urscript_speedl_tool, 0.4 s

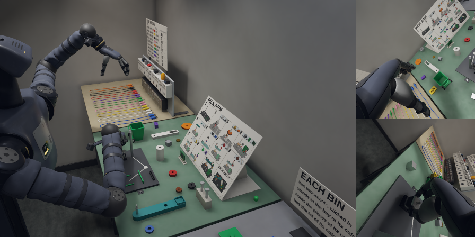R -256 743 1056, 32 93 17, -40 -2 92, 12, tips 15 29 124, 15 67 125, 6 45 63, -10 43 56, -22 41 51. L -305 425 1275, 0 100 0, -100 0 -9, 96, tips 15 12 123, 21 -106 124, 4 -106 125, -13 -107 122, -28 -104 102. Base. Camera 788, 1 47 88, 100 -1 0

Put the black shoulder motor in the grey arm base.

speedl(in_tool([0.010, 0.000, 0.023, 0.01, 0.00, -0.01]), a=5) # right
rq_move(255) # right
set_thumb([0.000, 0.000, 0.000]) # right
set_index([0.000, 0.000, 0.000]) # right
set_middle([0.000, 0.000, 0.000]) # right
set_ring([0.000, 0.000, 0.000]) # right
set_little([0.000, 0.000, 0.000]) # right
speedl(in_tool([0.000, 0.000, 0.000, 0.00, 0.00, 0.00]), a=5) # left
rq_move(0) # left
set_thumb([0.000, 0.000, 0.000]) # left
set_index([0.000, 0.000, 0.000]) # left
set_middle([0.000, 0.000, 0.000]) # left
set_ring([0.000, 0.000, 0.000]) # left
set_little([0.000, 0.000, 0.000]) # left
set_base([0.000, 0.000, 0.000])
